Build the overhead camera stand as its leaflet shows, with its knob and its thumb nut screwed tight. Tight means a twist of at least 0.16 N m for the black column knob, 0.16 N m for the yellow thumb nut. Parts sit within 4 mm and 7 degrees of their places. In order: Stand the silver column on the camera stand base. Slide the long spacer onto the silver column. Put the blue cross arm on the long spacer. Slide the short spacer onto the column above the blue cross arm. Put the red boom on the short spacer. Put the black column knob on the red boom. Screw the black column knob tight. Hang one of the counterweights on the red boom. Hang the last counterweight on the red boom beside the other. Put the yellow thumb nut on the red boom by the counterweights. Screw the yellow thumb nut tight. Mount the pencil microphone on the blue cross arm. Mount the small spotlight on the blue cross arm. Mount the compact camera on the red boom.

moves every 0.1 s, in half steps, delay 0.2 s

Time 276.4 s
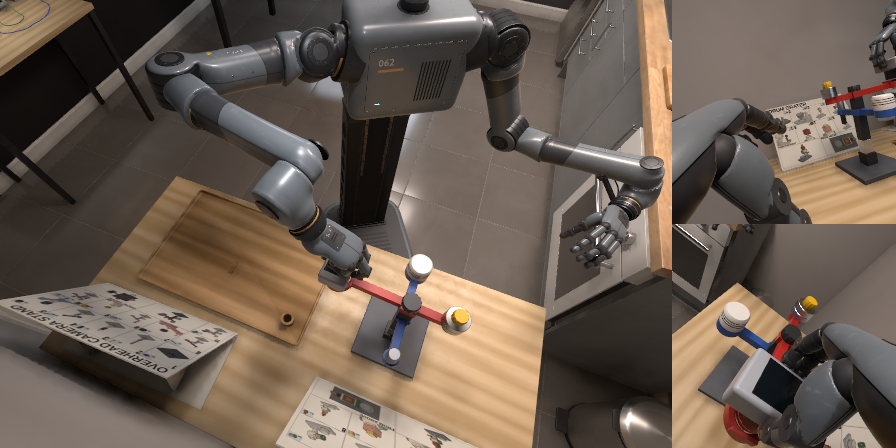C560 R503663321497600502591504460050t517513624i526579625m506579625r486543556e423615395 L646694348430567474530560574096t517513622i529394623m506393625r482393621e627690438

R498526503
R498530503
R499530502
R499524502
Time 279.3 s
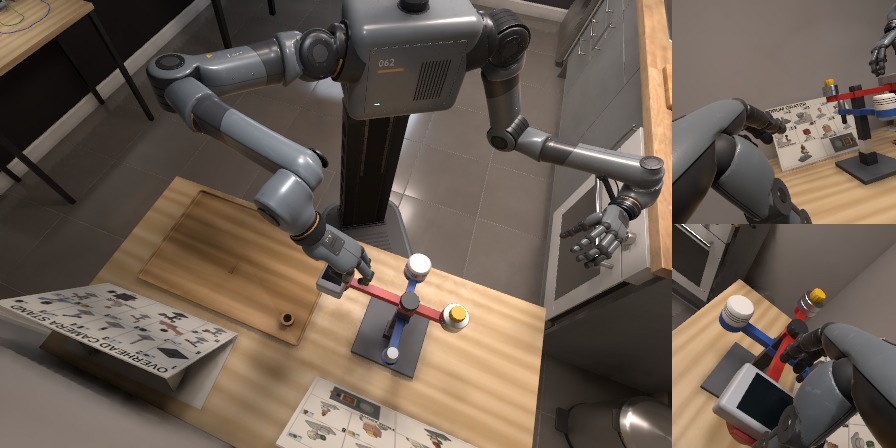C560 R502663322497600501591504460086t517495623i528598625m506597625r487540566e422615396 L646694348430567474530560574096t517513622i529394623m506393625r482393621e627690438

R475464551
R471472562
R471478566
R474480561
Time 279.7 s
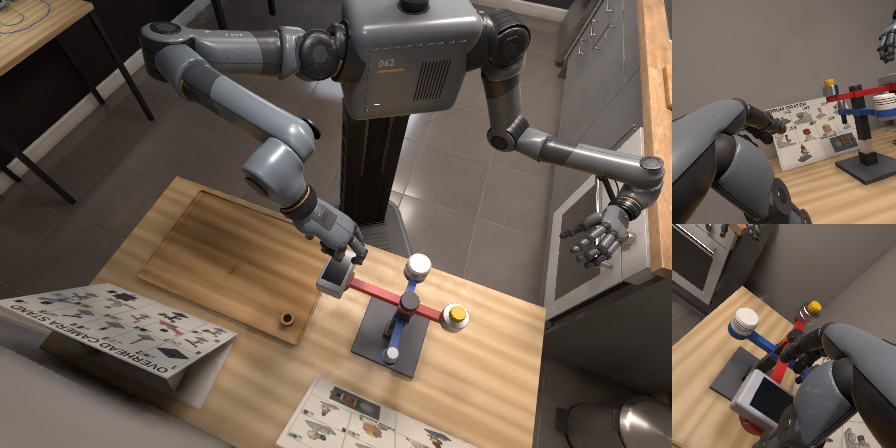C560 R497656332497600501591504460086t517495623i528598625m506598625r487540566e421601408 L646694348430567474530560574096t517513622i529394623m506393625r482393621e627690438

R479482553e521440568
R486488536e514466547
R491494520
R493498508
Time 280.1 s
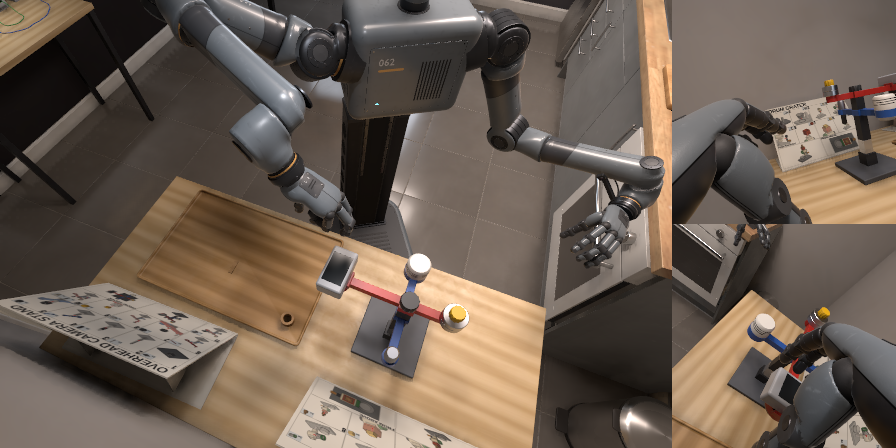C560 R493653343497600501591503459086t517495623i528598625m506598625r487540566e425586423 L646694349430567474530561574096t517513622i529394623m506393625r482393621e627690438

hold
hold
hold
hold
